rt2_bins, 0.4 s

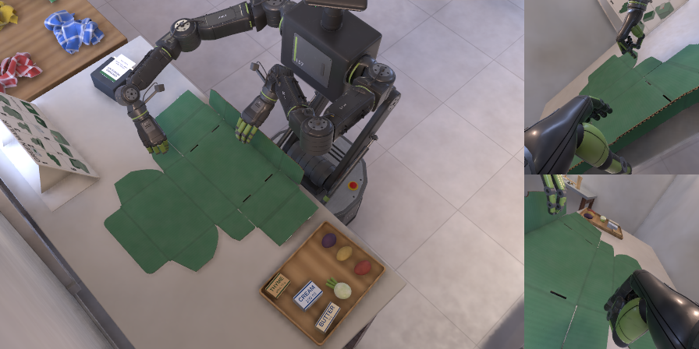R 590 -194 859, -10 18 -98, 21 96 16, 0, tips 21 44 80, 18 48 125, 6 44 74, -10 40 66, -22 39 59. L 348 -31 906, 7 0 -100, -100 3 -7, 88, tips 15 5 125, 21 -98 125, 4 -98 125, -12 -99 121, -28 -98 106. Base. Camera 1106 772 2506, -36 -35 -87, -71 70 1

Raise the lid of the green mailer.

0 128 128 128 128 128 128 255 128 128 128 128 128 128 128 128 128 128 128 128 128 128 128 129 128 128 128 128 128 21 128 128 128 128 128 128 128 128 128 128 128 128 128 128 128 137 128 128
